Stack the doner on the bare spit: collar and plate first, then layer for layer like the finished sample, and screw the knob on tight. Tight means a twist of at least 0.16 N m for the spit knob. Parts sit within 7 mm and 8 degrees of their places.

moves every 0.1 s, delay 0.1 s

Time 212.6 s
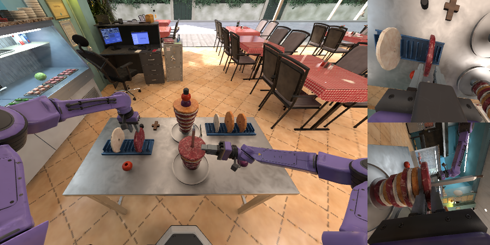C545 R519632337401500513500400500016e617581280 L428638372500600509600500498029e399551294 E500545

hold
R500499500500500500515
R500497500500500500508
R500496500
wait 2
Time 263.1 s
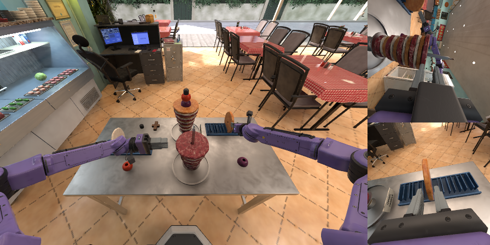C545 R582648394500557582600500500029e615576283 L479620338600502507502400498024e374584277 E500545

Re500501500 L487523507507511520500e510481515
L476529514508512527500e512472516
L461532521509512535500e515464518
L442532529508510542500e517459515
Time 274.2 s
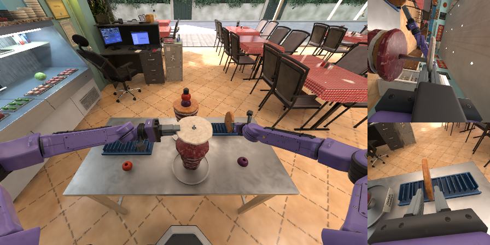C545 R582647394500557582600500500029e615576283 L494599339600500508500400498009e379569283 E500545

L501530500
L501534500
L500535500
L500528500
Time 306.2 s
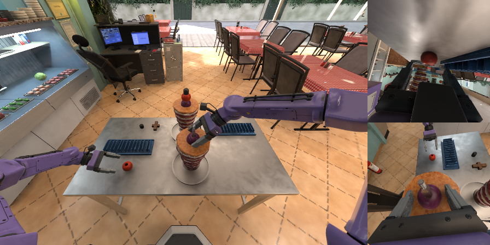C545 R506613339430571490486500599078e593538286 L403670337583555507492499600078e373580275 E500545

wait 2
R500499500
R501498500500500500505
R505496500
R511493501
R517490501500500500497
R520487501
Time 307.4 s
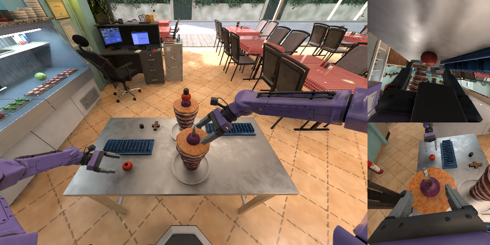C545 R516607339428569491487499599080e599537280 L403670337583555507492499600078e373580275 E500545

R537482486499503515500
R541480483499504517500
R542479483498504519500e544537460
R541478483498503519500
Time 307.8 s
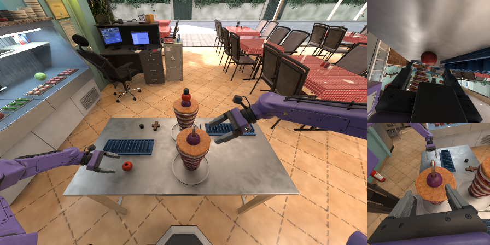C545 R529600335417556494491498600080e614544268 L403670337583555507492499600078e373580275 E500545

R540480484498503519500
R539480484498503519500e529556460
R536482484498503517500e523566464
R534485485498503516500
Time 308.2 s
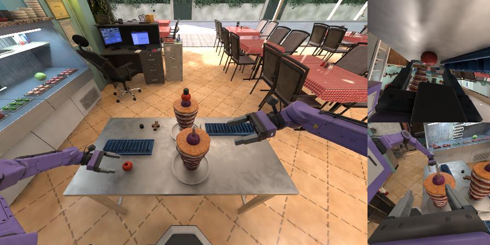C545 R544592329406534497497499600080e627561253 L403670337583555507492499600078e373580275 E500545

R527488488499502512500
R518493493499501508500e503529486
R508496497e500510493
Re500501498
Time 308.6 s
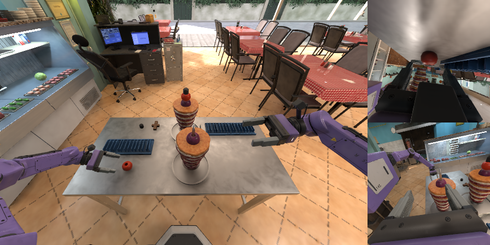C545 R554587325402519500500499600080e631581243 L403669337583555508492498600078e372579275 E500545

R500500499500500501500
hold
hold
hold
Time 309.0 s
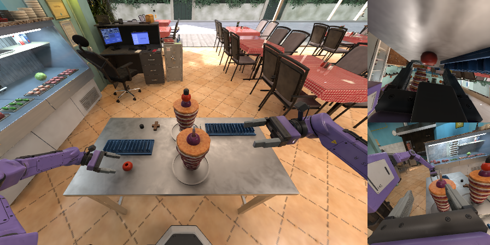C545 R555588324401517501501500600080e631584242 L403670337583555507492499600078e373580275 E500545

L502501500
L504503500500500500503
L510507500
R501500500 L515510501500500500496
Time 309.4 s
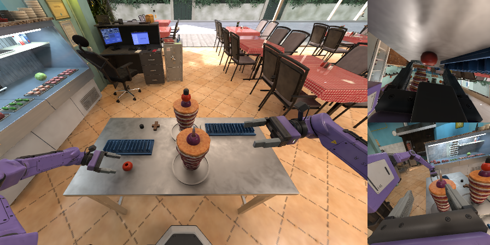C545 R555588324401517500500500600080e631584242 L404671337583555507492499600080e373580275 E500545

L518512501
L519513502
L518514502
L516513502500500501497
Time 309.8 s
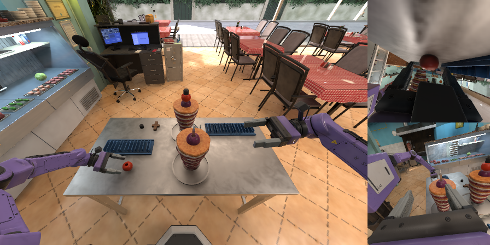C545 R556588324401517500500500600080e631584242 L410675337583555507492499600076e374581278 E500545

L513511501
L510508501
L507506500
L504504500
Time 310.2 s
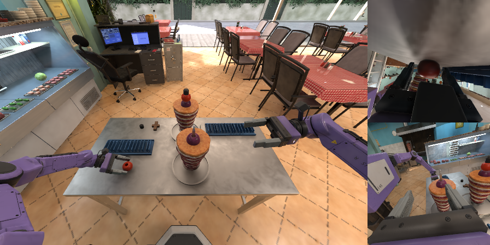C545 R556588324401517500500500600080e631584242 L415679338583555507492499600073e376583280 E500545

hold
L500500500500500500503
hold
L500500500500500500495
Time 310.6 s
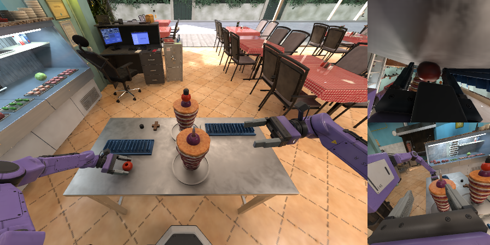C545 R556588324401517500500500600080e631584242 L416680338583555507492499600076e377584281 E500545

hold
L500500500500500500495
hold
L500500500500500500495
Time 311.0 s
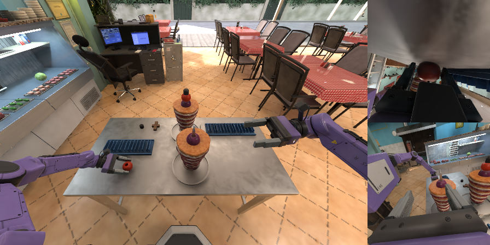C545 R556588324401517500500500600080e631584242 L416680338583555507492499600067e377584281 E500545

hold
L500500500500500500495
hold
L500500500500500500495
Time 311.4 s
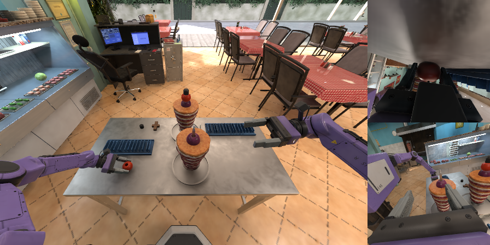C545 R556588324401517500500500600080e631584242 L416680338583555507492499600058e377584281 E500545

hold
L500500500500500500495
hold
L500500500500500500504
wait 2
L500498499
L500495499
L500489500
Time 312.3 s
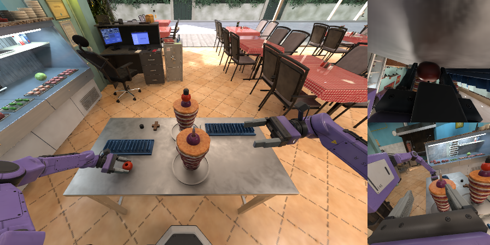C545 R556588324401517500500500600080e631584242 L416680337583555507492499600057e377584281 E500545

L500482500
L503475501
L506469501
L513463501500501499500
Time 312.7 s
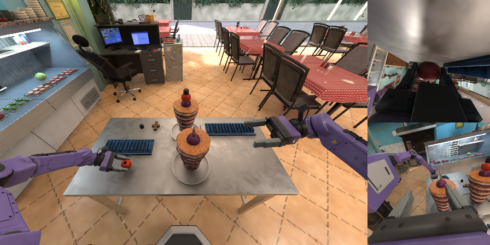C545 R556588324401517500500500600080e631584242 L417673338583556508492499600057e375579278 E500545

L519458499500502499500
L526455500500503500500
L530453501500503500500
L532452501500503500500e498478489
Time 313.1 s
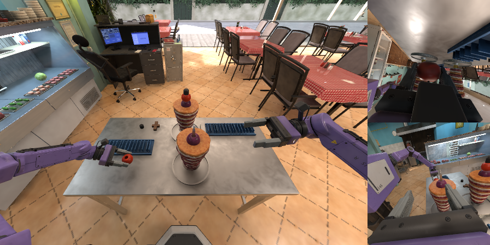C545 R556588324401517500500500600080e631584242 L424657338583556506494498600057e372570273 E500545

L532451501500503499500
L532451501500503499500
L533451500500503499500
L534451500500503500500
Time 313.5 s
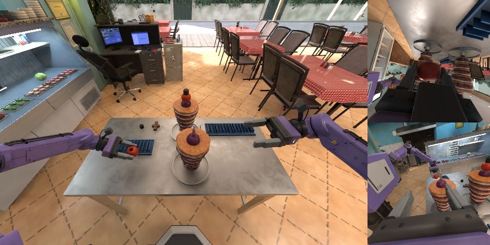C545 R556588324401517500500500600080e631584242 L436639338583555503497498600057e372562269 E500545

L534452500500503500500
L533453500
L532454501500503499500
L532454502
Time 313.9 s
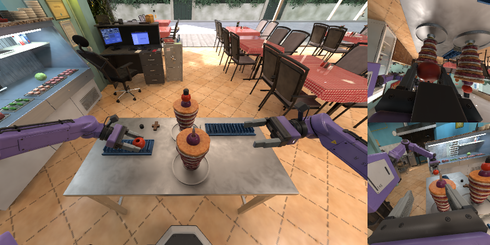C545 R556588324401517500500500600080e631584242 L449622338583556501500498600057e375552268 E500545

L532453502500503499500e512480502
L531452501500503500500e512481501
L531451499500503500500
L532453499
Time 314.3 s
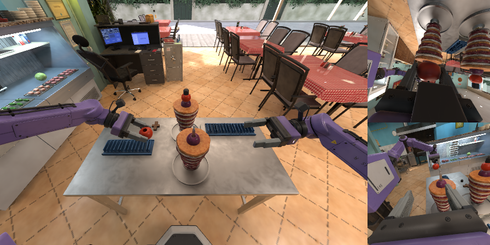C545 R556588324401517500500500600080e631584242 L461604339583556497504498600057e380544269 E500545

L534458499500502499500
L537465500500503499500
L542473500500503499500
L548482501
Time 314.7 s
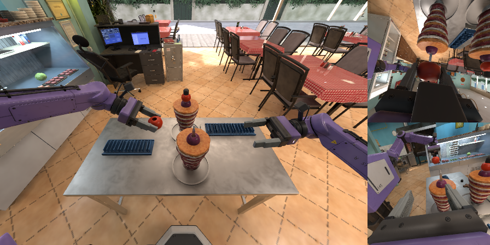C545 R556588324401517500500500600080e631584242 L474589339583555495508498600057e386537271 E500545

L552490501500502500500
L552494501500502500500
L550497500500502499500
L544499501
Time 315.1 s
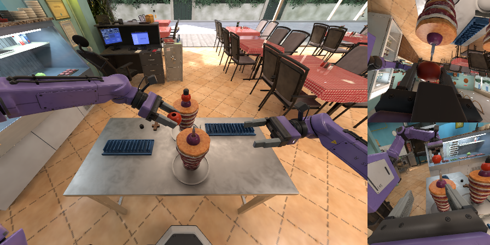C545 R556588324401517500500500600080e631584242 L493585339583556492511499599057e397532277 E500545

L538502502
L530503502
L524504501
L516503501
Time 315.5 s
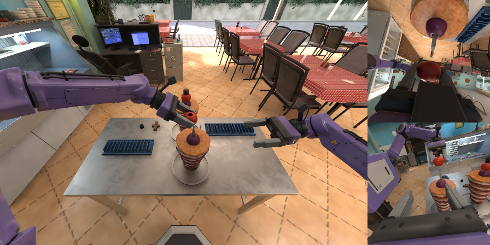C545 R556588324401517500500500600080e631584242 L507586339583555491512499599057e407530283 E500545

L509502501
hold
hold
hold
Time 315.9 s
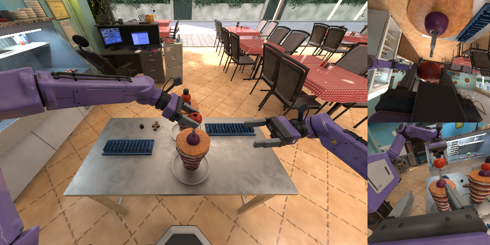C545 R556588324401517500500500600080e631584242 L511586339583555491511499599057e409530285 E500545

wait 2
L500500500
L500501500
L501505500
L501509500
L501514500
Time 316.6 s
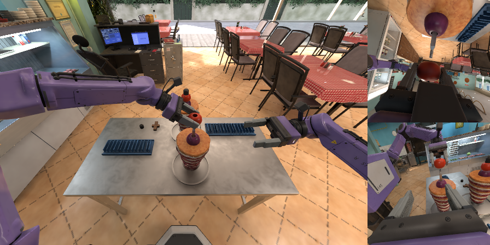C545 R556588324401517500500500600080e631584242 L511587339583555491511498599057e410531286 E500545

L501518501
L500521500
L500522499
L499522499
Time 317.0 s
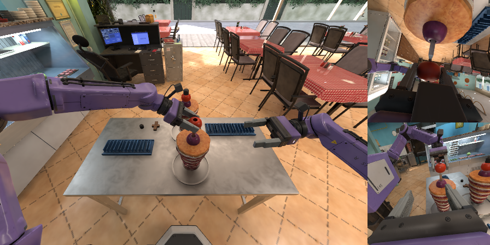C545 R556588324401517501500500600080e631584242 L511593339583555491511499599057e410533288 E500545

L499522499
L500520500
L500518500
L500514500
